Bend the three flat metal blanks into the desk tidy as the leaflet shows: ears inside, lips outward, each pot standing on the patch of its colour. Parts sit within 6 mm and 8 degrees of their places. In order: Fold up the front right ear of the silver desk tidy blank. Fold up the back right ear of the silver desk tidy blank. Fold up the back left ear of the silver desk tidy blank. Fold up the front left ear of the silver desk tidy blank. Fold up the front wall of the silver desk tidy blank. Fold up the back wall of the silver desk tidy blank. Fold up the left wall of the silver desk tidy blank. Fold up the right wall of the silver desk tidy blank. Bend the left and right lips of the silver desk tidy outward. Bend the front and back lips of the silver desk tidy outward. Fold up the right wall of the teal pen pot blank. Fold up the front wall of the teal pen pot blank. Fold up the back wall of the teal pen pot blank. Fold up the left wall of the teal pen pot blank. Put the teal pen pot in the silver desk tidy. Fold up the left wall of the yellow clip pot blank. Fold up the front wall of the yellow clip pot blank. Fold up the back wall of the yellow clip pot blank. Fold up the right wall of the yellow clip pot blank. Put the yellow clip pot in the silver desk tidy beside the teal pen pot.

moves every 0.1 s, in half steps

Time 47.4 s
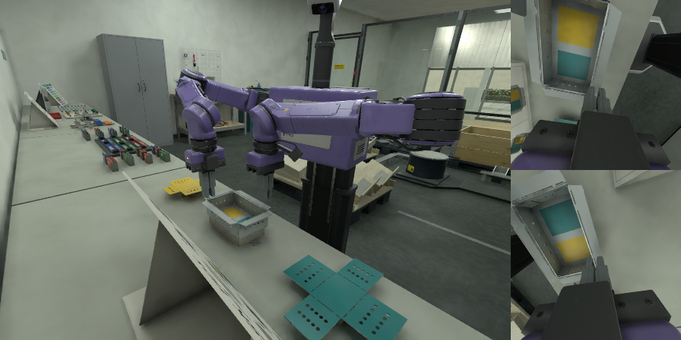C520 R473580410505600498416503446006e446510489 L512580409500600501572499570001e584518367

R517488497493570474500 L490486467511460496500
R517496495491572472500e487500532 L487494463511456498500e515500497
R521496496491574472500e487502534 L487494463511454498500e513502496
R522496500491574472500e487502536 L489496463511454498500
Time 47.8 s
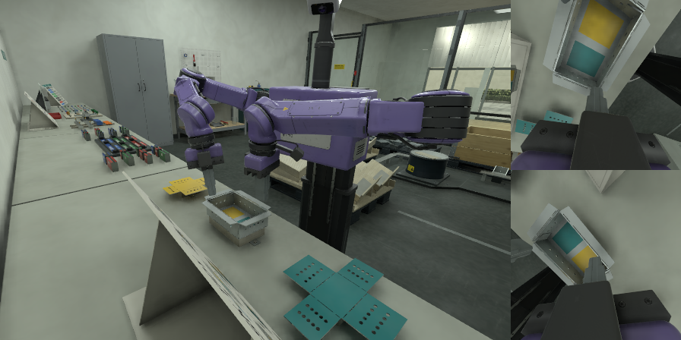C520 R475579409517598489403514480000e444509494 L510579403501600507554494584000e586517367

R524494501491574472500e488498538 L491494465511454496500
R523494498493574472500e491494537 L489496463511454496500
R523496498493572472500e491496537 L489496463511454496500
R521496498493572472500e493492537 L489496461511456498500
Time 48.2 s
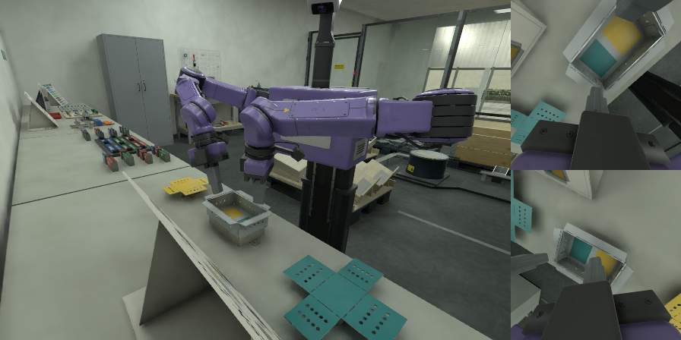C520 R480578409525593474410532528000e442508501 L507578396500599515525486596000e588517367

R521496498493566476500e495492534 L490496467509460498500
R516496499492556480500e498488528 L493496472507466497500
R512496500494534487500 L495496483504478499500
R506498501497516493500 L498498491
